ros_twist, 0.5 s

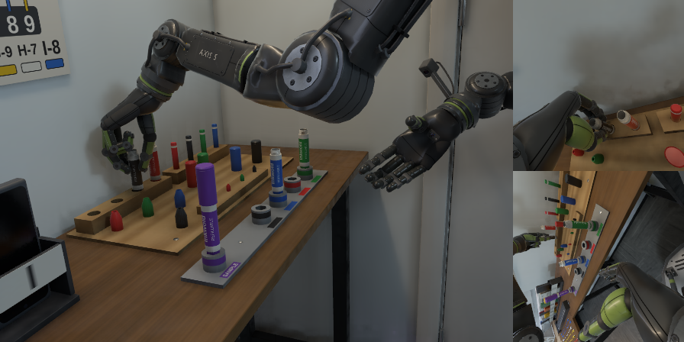R 233 113 833, -6 100 8, 61 10 -79, 96, tips 15 -12 123, 21 106 124, 4 106 125, -13 107 122, -28 104 102. L 565 384 817, 0 0 -100, -75 -66 0, 10, tips 14 -34 124, 25 -59 126, 6 -59 125, -10 -40 63, -21 -39 57. Camera -161 775 1045, 70 -65 -30, -70 -71 -6

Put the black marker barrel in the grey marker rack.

right_twist: {linear: {x: 0.000, y: 0.000, z: 0.000}, angular: {x: 0.00, y: 0.00, z: 0.00}}
right_gripper: {position: 0.096}
right_thumb: {thumb_x: 0.000, thumb_y: 0.000, thumb_z: 0.000}
right_index: {index_x: 0.000, index_y: 0.000, index_z: 0.000}
right_middle: {middle_x: 0.000, middle_y: 0.000, middle_z: 0.000}
right_ring: {ring_x: 0.000, ring_y: 0.000, ring_z: 0.000}
right_little: {little_x: 0.000, little_y: 0.000, little_z: 0.000}
left_twist: {linear: {x: 0.001, y: -0.002, z: 0.050}, angular: {x: 0.00, y: 0.00, z: 0.00}}
left_gripper: {position: 0.000}
left_thumb: {thumb_x: 0.001, thumb_y: -0.002, thumb_z: 0.000}
left_index: {index_x: -0.001, index_y: 0.002, index_z: 0.000}
left_middle: {middle_x: 0.000, middle_y: 0.002, middle_z: -0.001}
left_ring: {ring_x: 0.000, ring_y: -0.001, ring_z: -0.008}
left_little: {little_x: 0.000, little_y: 0.000, little_z: -0.006}
